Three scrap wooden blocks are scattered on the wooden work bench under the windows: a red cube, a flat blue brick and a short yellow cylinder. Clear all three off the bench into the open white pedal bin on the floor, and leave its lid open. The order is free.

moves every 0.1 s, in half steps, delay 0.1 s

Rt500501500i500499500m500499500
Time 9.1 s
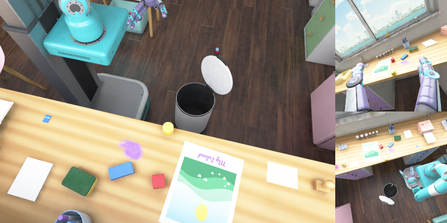C563 R485621395485507401411542516106t500437622i510562623m490562623e454565442

R502500485501502483500t500509500i500491500m500491500
R504502460501508455500t500512500i500488500m500488500
R504504437500512430500t500511499i500489499m500489499
R505504424498516415500t500508499i500490499m500490499
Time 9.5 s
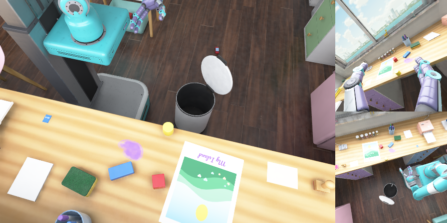C563 R485621390483511402422560520092t500446623i510552624m490552624e454564439

R506506421498518408500t500507500i500489500m500489500
R506508421497520406500t500506500i500495500m500495500
R504508422497522406500t500506500i500495500m500495500
R505508424497524406500t500500501i500499500m500499500
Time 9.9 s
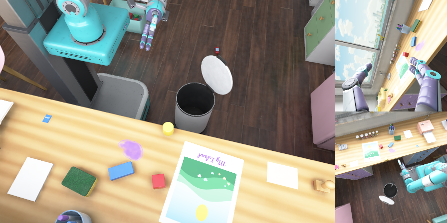C563 R487623374480520404478594525074t500454622i510543623m490543623e453564431

R505510424494526405500t500504501i500491500m500491500
R505512424495528407500t500501500i500499500m500499500
R505514427494532410500t500504499i500497500m500497500
R506514429494534410500t500502499i500502500m500502500
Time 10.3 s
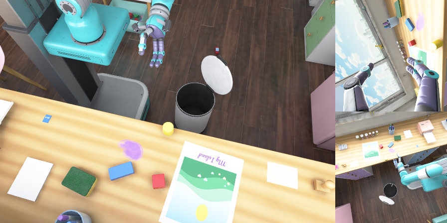C563 R488625358478531408547586518066t500457623i510538623m490538623e452564424

R506516429494534410500i500502500m500502500
R504518430494536410500
R502522431495540412500
R506524433495542414500
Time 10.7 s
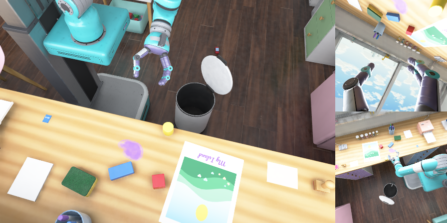C563 R488629343477542412592540496066t500459622i510540623m490540623e453566416

R506526433495542414500
R504528437495544414500
R502530438495546414500
R505532439496548416500
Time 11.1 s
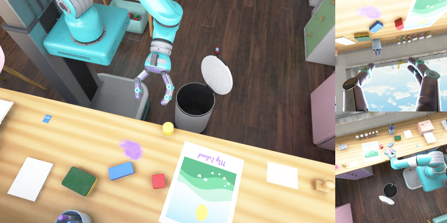C563 R489635329479552417591480464066t500459622i510540623m490540623e455569408

R504534441499550417500
R504536444500552418500
R505538446498554419500
R504540449499554421500
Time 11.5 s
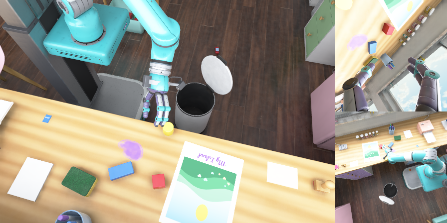C563 R490642317483562424546437438066t500459622i510540623m490540623e456575399

R502540450499556421500
R503540451500558423500
R503542454503558423500
R501544455504558425500
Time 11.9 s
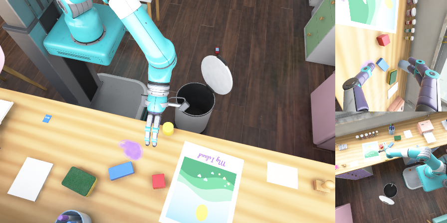C563 R491651307490570429478429433066t500459622i510540623m490540623e457581391

R502544457504560425500
R503544458505562427500
R501544462506562429500
R500544465508560432500
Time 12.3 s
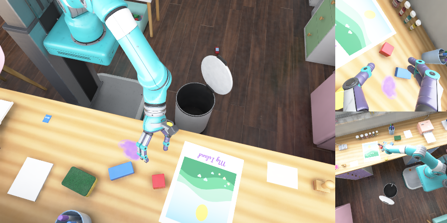C563 R491660298499576435421459455066t500459622i510540623m490540623e456589383

R501538471508554439500
R503530477506542452500
R501520486503526470500
R499510494502512487500
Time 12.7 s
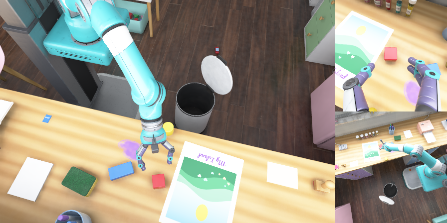C563 R492668292507578438401497486066t500459622i510540623m490540623e455596377

hold
hold
R505526485
R507554470498498501500t500504500i500496500m500496500
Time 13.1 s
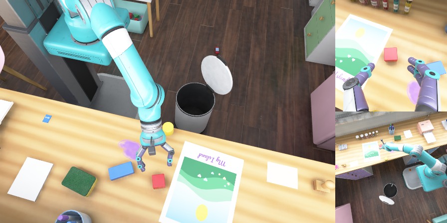C563 R492669291507578438401500489066t500459622i510540623m490540623e455597377

R508568463t500505500i500495500m500495500
R504562465i500495500m500495500
R502546473i500495500m500495500
R501528483t500502500i500495500m500495500
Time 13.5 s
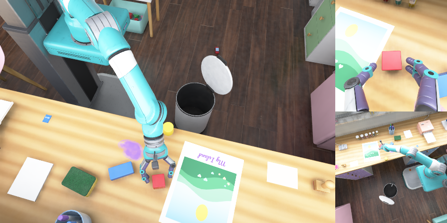C563 R493682284507578438401500488058t500463622i510536623m490536623e456611372

R500512493t500504500i500495500m500495500
Rt500505500i500495500m500495500
Rt500505500i500495500m500495500
Rt500505500i500495500m500495500
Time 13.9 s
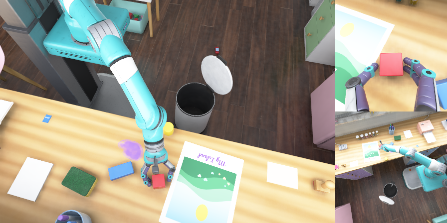C563 R493684283507578437401500488048t500467622i510530623m490530623e456617370

Rt500505500i500495500m500495500
Rt500505500i500495500m500495500
Rt500505500i500495500m500495500
Rt500505500i500495500m500495500
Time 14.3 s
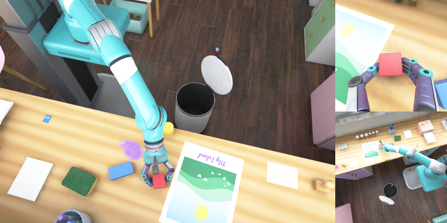C563 R493684283507578437401500488038t500473622i510525623m490525623e456617370

Rt500504499i500497499m500497499
R500496500t500512497i500491498m500491498
R501472502t500519494i500485496m500486496
R499442505t500521493i500484495m500484495
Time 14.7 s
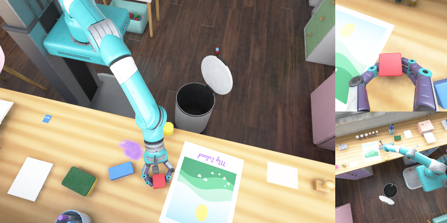C563 R493683283507578437401500488035t500474622i510524623m490524623e456616370

R495418519t500522493i500483495m500483495
R493414527
R495442522
hold
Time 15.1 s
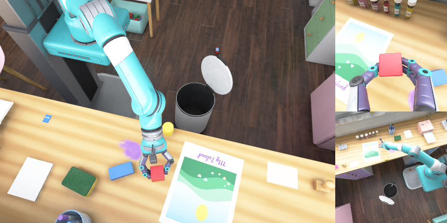C563 R492667287507577437401500488034t500475622i510524623m490523623e455603374

R500498500
hold
R503500505
R522498524501492502500
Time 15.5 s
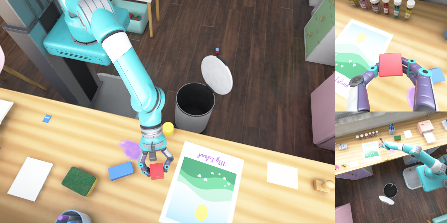C563 R492666287507577437401500488034t500475622i510524623m490523623e455600375

R545496547503482501500
R561494570503476501500
R568494581504472500500
R571496586504470500500
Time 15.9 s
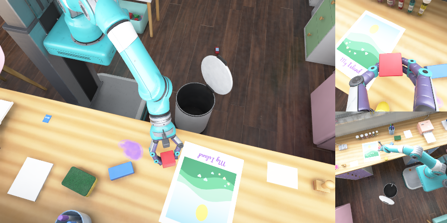C563 R502665298515578440403499475034t500475622i510524623m490523623e457595379

R568500590504470500500
R567504591504470500500
R563508593504470500500
R560516592504470500500
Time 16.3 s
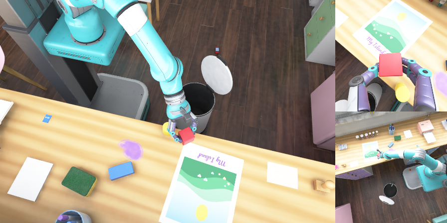C563 R517666317527580446411500455034t500475622i510524623m490524623e461589387

R559524593506468499500
R555534591506468499500
R554542589504468500500
R550552587504470500500
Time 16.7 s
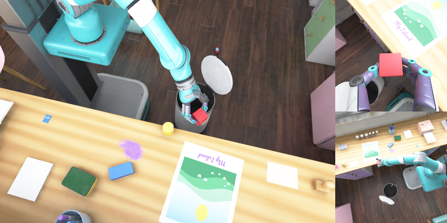C563 R529671336538581456423502436034t500475622i510524623m490524623e465587394

R546560584504472500500
R543566582504472500500
R539570579503472501500
R536574579503474501500
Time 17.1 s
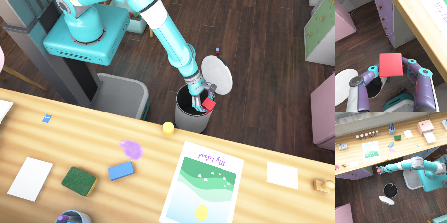C563 R539684354546582467438503422034t500475622i510524623m490524623e471591398

R533578578503476501500
R530580576502478499500
R527580575502480499500
R523580577501480502500
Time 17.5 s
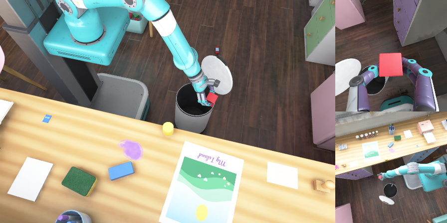C563 R546700369551583476452504413034t500475622i510524623m490524623e479601401

R522582578501480502500
R517582578500482500500
R514580578500482500500
R512580577500482500500
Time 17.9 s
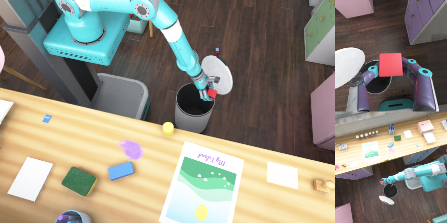C563 R551718386552584483464504407034t500475622i510524623m490524623e486614407

R509582576499482503500
R504582577499484503500
R503582578500484500500
R500582577499484498500
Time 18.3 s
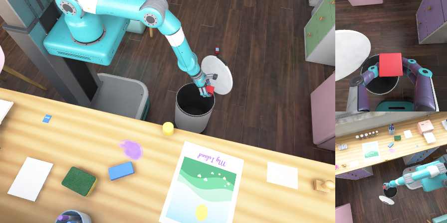C563 R553735402552584489476503403034t500475622i510524623m490524623e490629415

R496582575497484499500
R492584572497484499500
R490584569499484498500
R489574556499486498500
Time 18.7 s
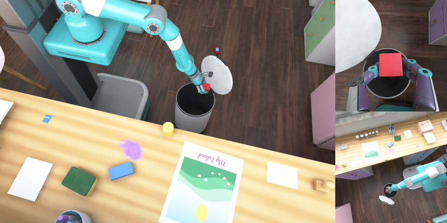C563 R552753418554584494487501401034t500475622i510524623m490524623e489646424

R489560539498488497500
R494534520
R497512507
hold
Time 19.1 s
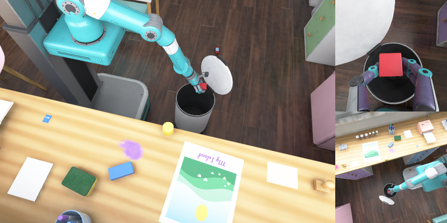C563 R550763425555583497494500400034t500475622i510524623m490524623e485659429

hold
R500500500
R500506500
R500516500e500516500
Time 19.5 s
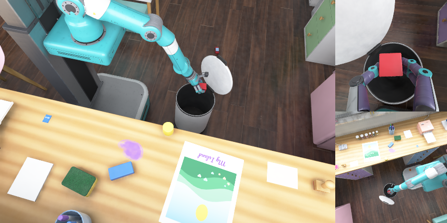C563 R550763425555583497494500400034t500475622i510524623m490524623e485659429

R500526500e503524501
R500536500e503536501
R500546500e496548500
R500554500e491558501
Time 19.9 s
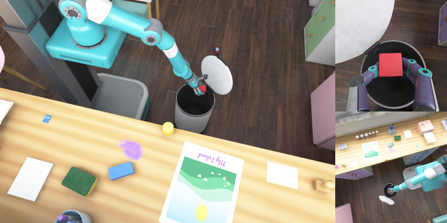C563 R550770425555583497494500400034t500475622i510524623m490524623e485665429

R502548499e496552500
R500542500e500542500
R500540500e501540502
R500542500e500542500
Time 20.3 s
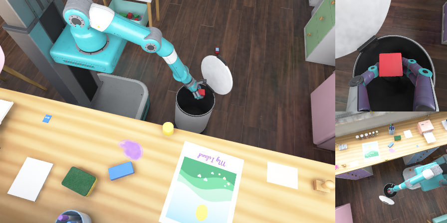C563 R550780425555583497494500400034t500475622i510524623m490524623e484676429

R500540500e502540499
R500540500e500540500
R500540500e500540500
R500538500e503538501
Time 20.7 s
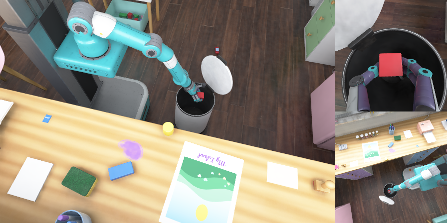C563 R550789425555583497494500400034t500475622i510524623m490524623e484684429

R500540500e503538501
R502544499e500544500
R500548500e498548501
R500546500e500546500
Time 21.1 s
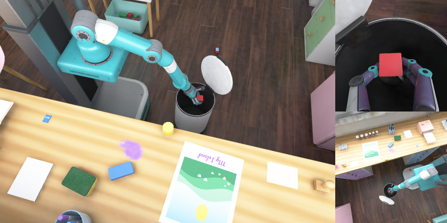C563 R550798425555583497494500400034t500475622i510524623m490524623e484693429

R500544500e500544500
R500542500e500540500
R500540500e500540500
R500536500e503534501
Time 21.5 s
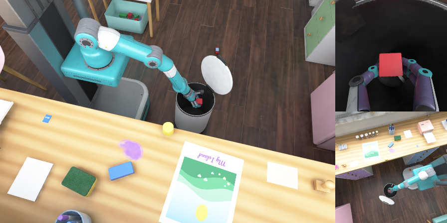C563 R550807425555583497494500400034t500475622i510524623m490524623e484703429

R500528500e509522499
R500516500
hold
hold
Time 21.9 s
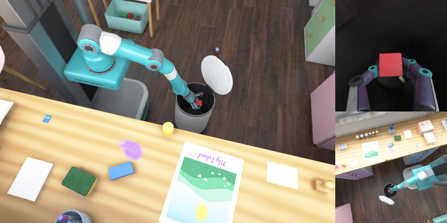C563 R550812425555583497494500400034t500475622i510524623m490524623e485708429

hold
hold
R498506501t500517494i500486496m500486496
R496512500498498501500t500507499i500495499m500495499
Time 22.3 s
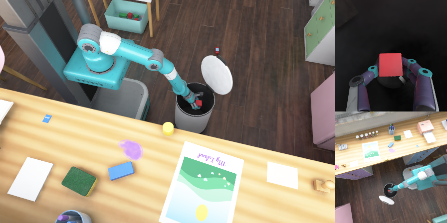C563 R550812425555583497494500400034t500475622i510524623m490524623e485708429

Rt500499500i500501500m500501500
R498504501t500498500i500502500m500502500
Rt500497500i500503500m500503500
Rt500497500i500504500m500504500
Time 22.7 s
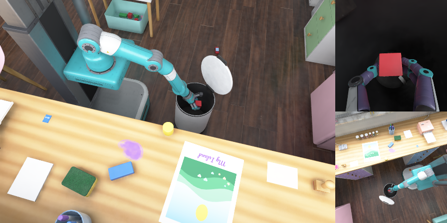C563 R550814425555584497495500400039t500472622i510526623m490526623e484710429

Rt500490500i500511500m500511500
Rt500488500i500513500m500513500
hold
hold
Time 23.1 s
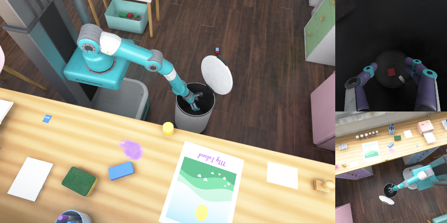C563 R550814425555584497495500400059t500463622i510536623m490536623e484710429

hold
R504466495501504502500
R508432490502506503500t500499500i500501500m500501500
R507406481502508503500
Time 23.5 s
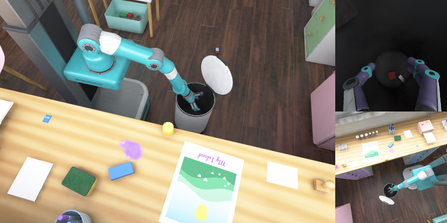C563 R550809425554584496493500400065t500460622i510539623m490539623e486707429

R503398475500510504500
R500392469500510504500
R497392464499510503500
R494394459499510503500
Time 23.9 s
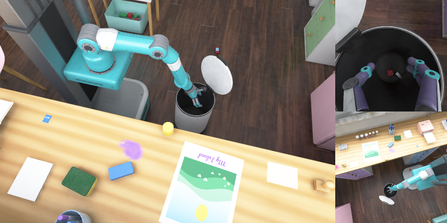C563 R550788419552585493487501401066t500459622i510540623m490540623e491684426

R490396457499510503500
R488398453498510501500
R484396451498510501500
R481400449500510500500
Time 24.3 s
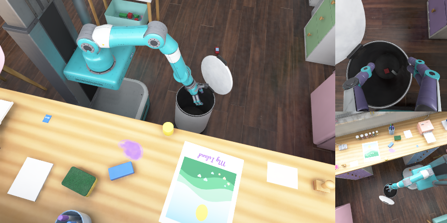C563 R548766410551585489480500402066t500459622i510540623m490540623e489662422

R478402448500510500500
R475402447497512499500
R472402447497510499500
R470406446500510500500
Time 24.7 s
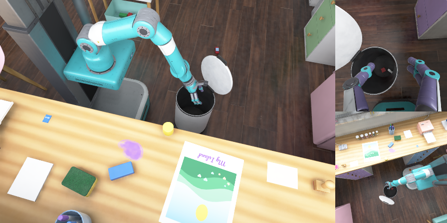C563 R543746399551585484472499404066t500459622i510540623m490540623e482644417

R466408444500510500500
R461408444499510498500
R459410443499510498500
R457410444500510500500
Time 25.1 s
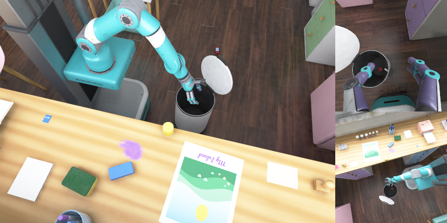C563 R536726388551584481466499406066t500459622i510540623m490540623e470629414

R454412444500510500500
R451412443499510498500
R450414444499510498500
R448416445502508499500
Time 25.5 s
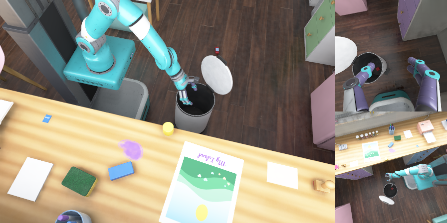C563 R527707377550583477459500409066t500459622i510540623m490540623e457618413

R447416443500508500500
R445416444499510498500
R442418444499510498500
R443422441499510498500
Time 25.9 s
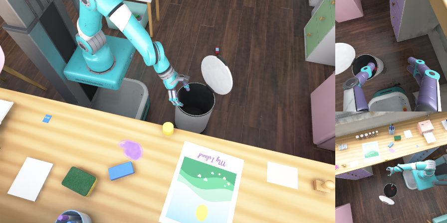C563 R515690366550583474453501412066t500459622i510540623m490540623e443610414

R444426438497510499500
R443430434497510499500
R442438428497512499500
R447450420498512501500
